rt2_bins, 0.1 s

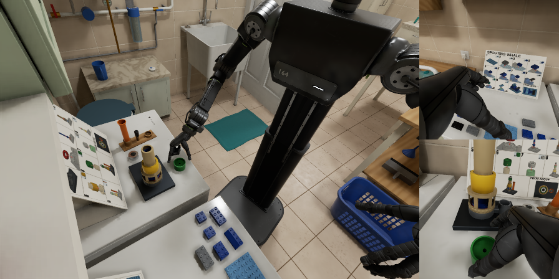R 404 -263 903, 33 47 -82, 82 -57 1, 53, tips 12 -5 104, 12 84 105, 5 36 62, -9 34 55, -18 33 50. L 463 281 1257, 21 -61 -77, -94 -34 1, 81, tips 13 10 103, 18 -89 104, 3 -90 105, -11 -90 102, -24 -88 86. Base. Camera 749 148 1581, -56 -42 -71, -67 74 9

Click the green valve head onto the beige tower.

0 128 127 123 128 128 128 131 129 138 130 129 121 130 128 128 128 128 128 127 128 128 127 128 128 128 128 128 128 0 128 128 128 128 128 128 128 128 128 128 128 128 128 128 128 128 128 128
